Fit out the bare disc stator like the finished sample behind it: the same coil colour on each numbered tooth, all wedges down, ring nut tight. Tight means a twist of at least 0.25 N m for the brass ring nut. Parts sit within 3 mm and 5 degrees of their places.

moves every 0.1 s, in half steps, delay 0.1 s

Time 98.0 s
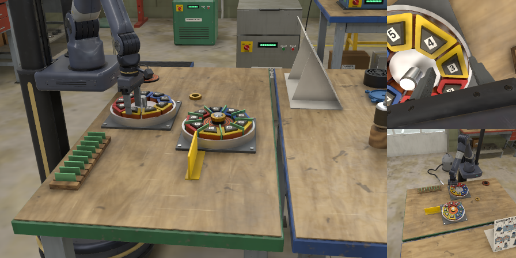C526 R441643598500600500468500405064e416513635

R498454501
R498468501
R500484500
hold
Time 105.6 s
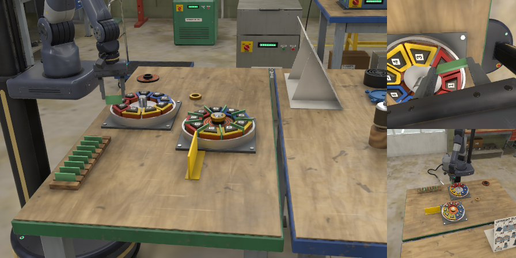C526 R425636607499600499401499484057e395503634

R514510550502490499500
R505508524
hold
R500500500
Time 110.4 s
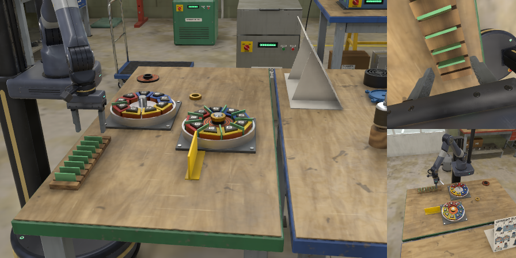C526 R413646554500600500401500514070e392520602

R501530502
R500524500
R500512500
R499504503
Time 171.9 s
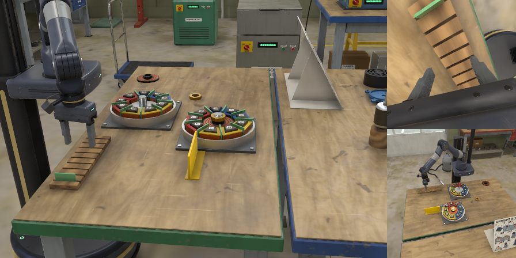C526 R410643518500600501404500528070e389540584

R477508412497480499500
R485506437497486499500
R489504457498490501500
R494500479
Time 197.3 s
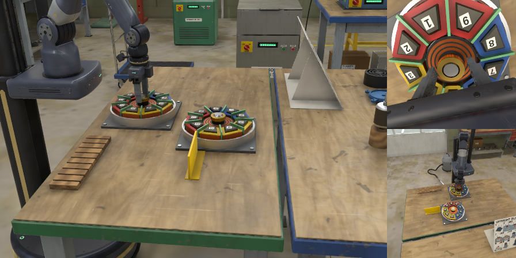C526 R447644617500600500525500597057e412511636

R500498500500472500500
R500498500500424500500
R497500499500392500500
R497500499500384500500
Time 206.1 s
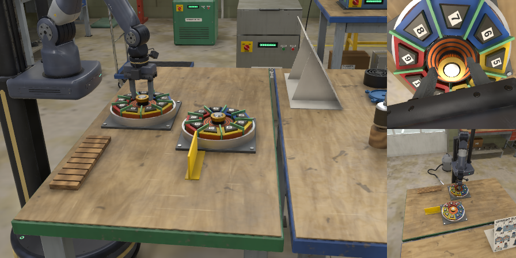C526 R447644617500600500599500489057e412511636

R497500499498382501500
R500498500498380501500
R500498500500390500500
R498498501500432500500
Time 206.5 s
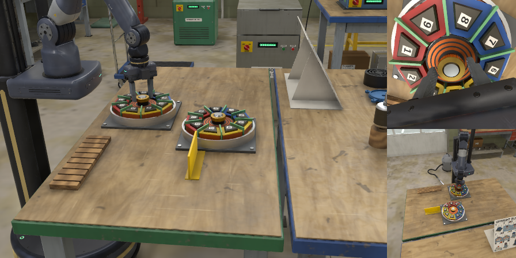C526 R447644617500600500572500570057e412511636

R498500501
hold
hold
R499498498502550499484
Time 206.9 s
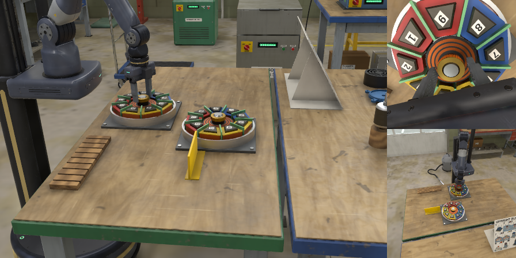C526 R447644617500600500564500577057e412511636

R499500498502600499500
R498500501500616500500
R499500503500616500500
R498500501500620500500
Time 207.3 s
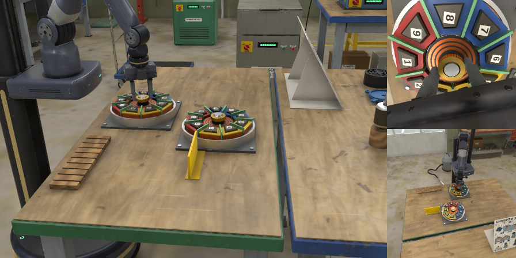C526 R447644617500600500600500507048e412511636

R500500500500620500500
R498500501501620497500
R498500501501618497500
R498500501500618500500
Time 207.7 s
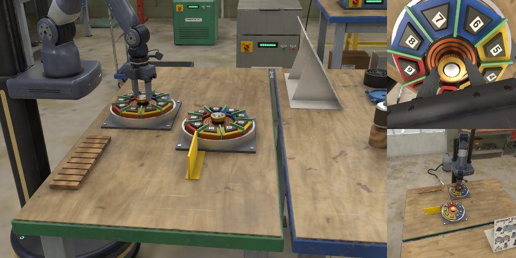C526 R448644617500600500567500426048e412511636

R498500501500618500500
R496500502502618499504
R496500502502618499500
R496500502502618499500
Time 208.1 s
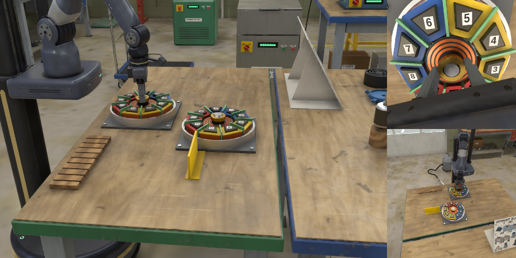C526 R448644617500600500484500401048e412511636

R496500502502620499500
R497500503502622499500
R497500503502620499500
R497500503502616499500
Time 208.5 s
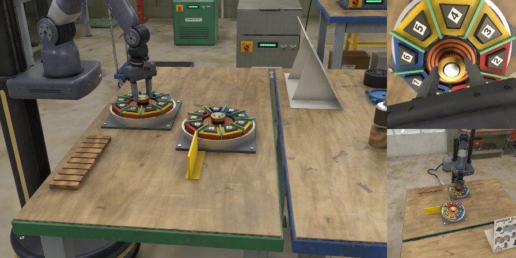C526 R447644616500600499412499453048e412511636

R497500503502616499500
R497500503501620497500
R499500503501618497500
R500500504501620497500
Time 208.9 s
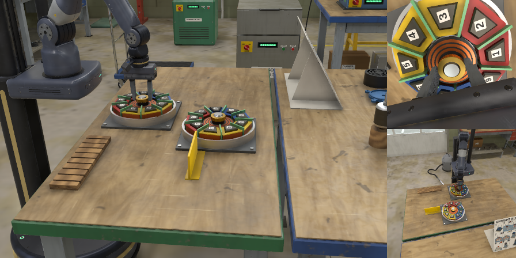C526 R447644616499600500407500538048e412511636

R500500504501620497500
R499500503501620497500
R501500502501618497500
R501500502501620497500
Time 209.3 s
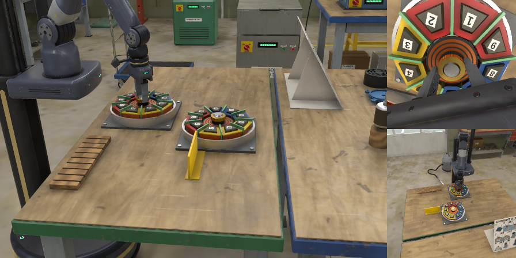C526 R447644617499600500461500592048e412511636

R501500502501612497514
R501500502499570498509
R501500502500524500500
hold
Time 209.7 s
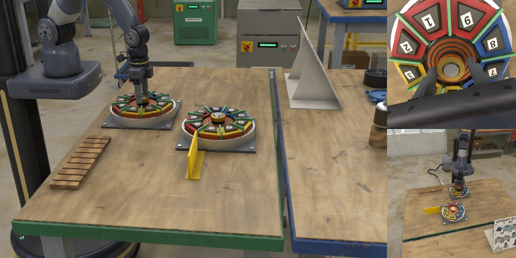C526 R447644617500600500525500597057e412511636

hold
hold
R498498501500450500500
R498498501500400500500
R500498500500382500500
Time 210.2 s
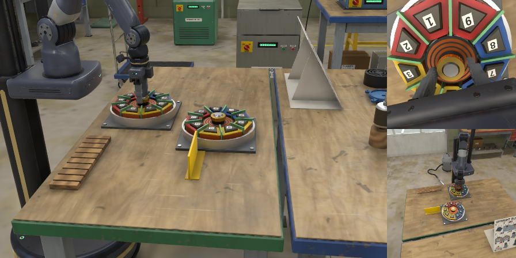C526 R447644617500600500500500600057e412511636

R499500498500380500500
R499500498500382500500
R498500501500382500500
R498498501500382500500
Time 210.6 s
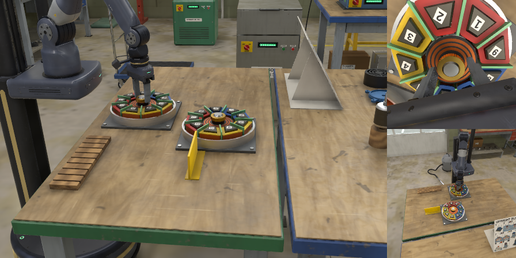C526 R447644617500600500422500563057e412511636

R498498501500380500500
R500500500500380500500
R500500500500380500500
R499500498500384500500
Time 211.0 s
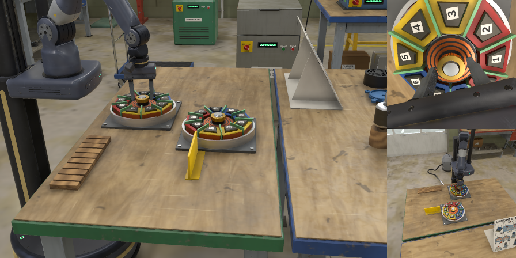C526 R447644617500600500402500478057e412511636

R497498499500380500500
R498498501498382501500
R498498501497380499500
R500500500500382500500
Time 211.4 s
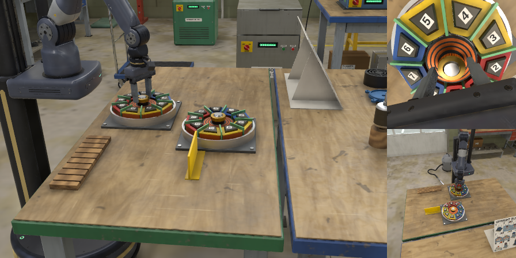C526 R447644617500600500447500415057e412511636

R497500499500380500500
R498500501500382500500
R498498501498382501500
R500500500498380501500
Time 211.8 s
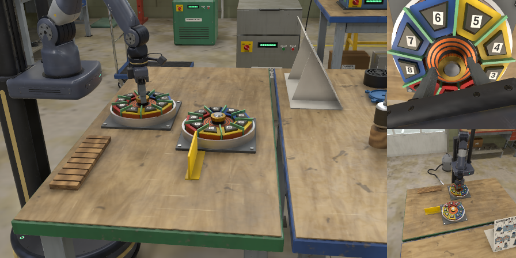C526 R447644617500600500543500410057e412511636

R500500500500380500500
R499500498500382500500
R497498499498382501500
R498498501498382501500
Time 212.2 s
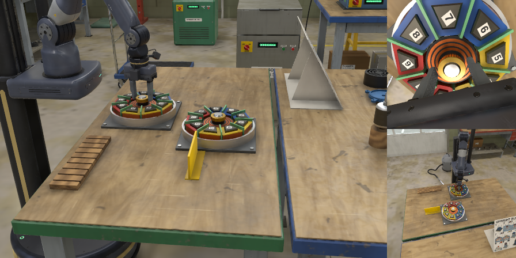C526 R447644617500600500598500478057e412511636

R498500501500382500500
R500500500500382500500
R500500500500388500500
R500498500500430500500
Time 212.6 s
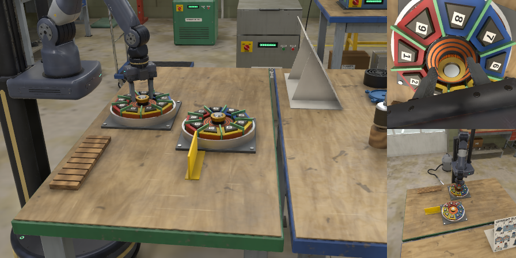C526 R447644617500600500578500562057e412511636

hold
hold
R497500499499500498500
hold
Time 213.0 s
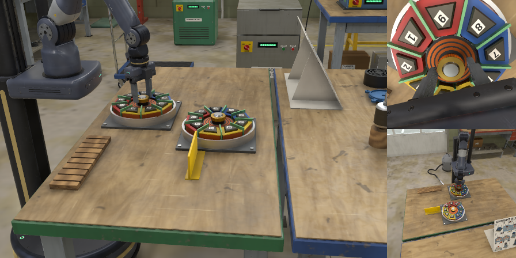C526 R447644617500600500564500577057e412511636

R498500501500500500500
R498498501500508500484
R498498501500550500500
R498500501500594500500
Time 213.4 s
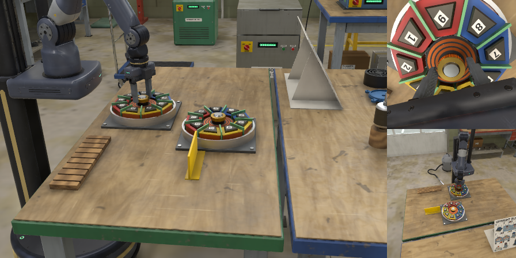C526 R447644617500600500569500572049e412511636

R500500500502614499500
R500500500502620499500
R500500500502622499500
R498500501502618499500
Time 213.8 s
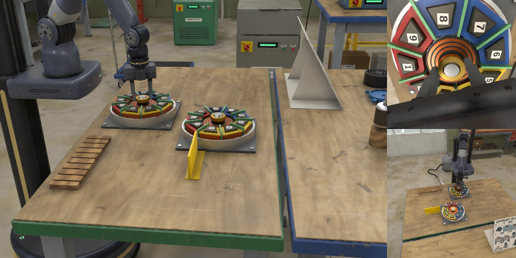C526 R447644617500600500600500495048e412511636

R498500501500620500500
R498500501500618500500
R498500501502620499500
R498500501502620499500
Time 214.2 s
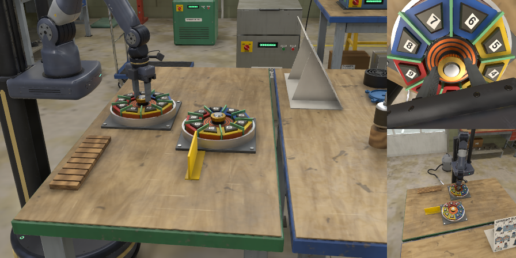C526 R447644617500600500559500419048e412511636

R498500501500620500500
R496500502502622499500
R496500502502620499500
R496500502502618499500
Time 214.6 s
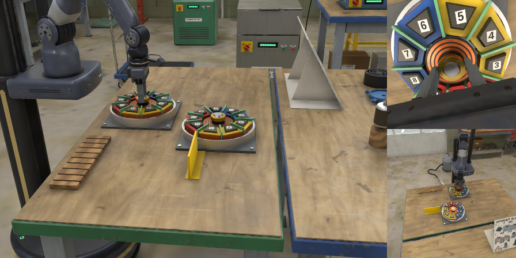C526 R447644617501600500472500404048e412511636

R499500503502618499500
R499500503502618499500
R499500503502618499500
R499500503502620499500
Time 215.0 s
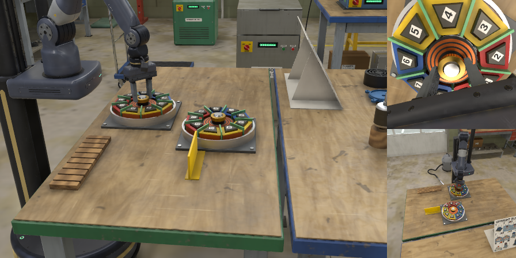C526 R447644617500600500407500462048e412511636

R499500503502618499500
R499500503502620499500
R499500503501618497500
R499500503501618497504
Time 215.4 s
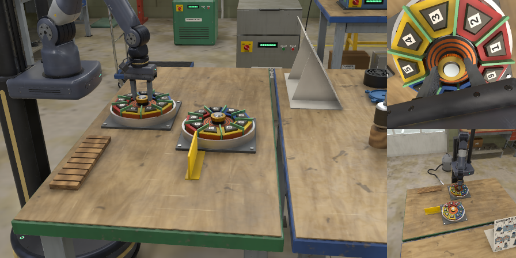C526 R447644617500600500412500548048e412511636

R499500503501620497500
R499500503502618499500
R499500503502620499500
R499500503502610499514
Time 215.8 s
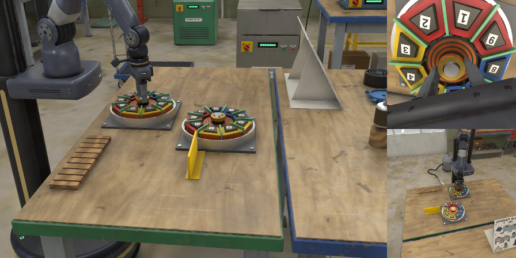C526 R447645617500600500483500599048e412511636

R499500503502570499509
R500500500500524500500
hold
hold
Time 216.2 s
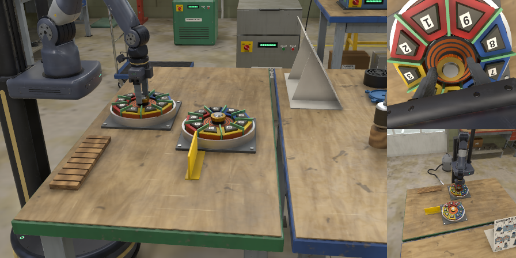C526 R447645617500600500526500597057e412511636

hold
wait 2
R497498499500452500500
R497498499500404500500
R498500501500386500500
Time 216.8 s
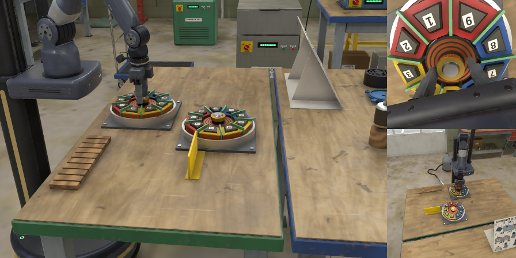C526 R447645617500600500500500600057e412511636

R500500500500386500500
R500500500498386501500
R498498501498384501500
R498498501500384500500
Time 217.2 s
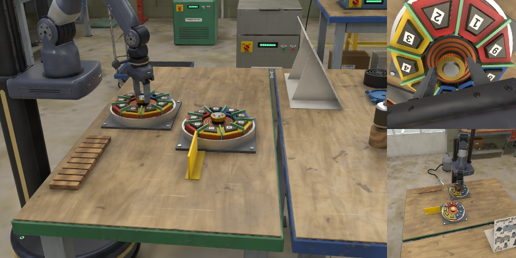C526 R447645617500600500425500566057e412511636

R498500501500384500500
R499500498500386500500
R500500500500386500500
R498498501500386500500
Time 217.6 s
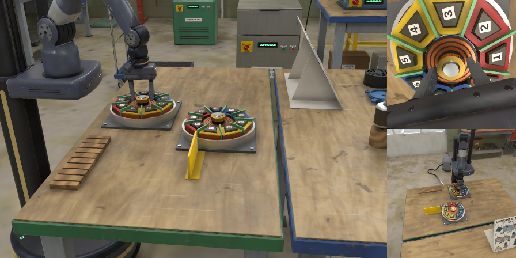C526 R447645617500600500401500484057e412511636

R498498501498386501500
R497500499498386501500
R500500500500384500500
R500500500500384500500
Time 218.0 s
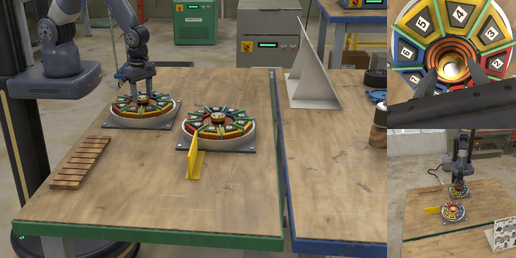C526 R447645617500600500448500414057e412511636

R497498499498386501500
R497498499498384501500
R500500500500386500500
R500500500500384500500
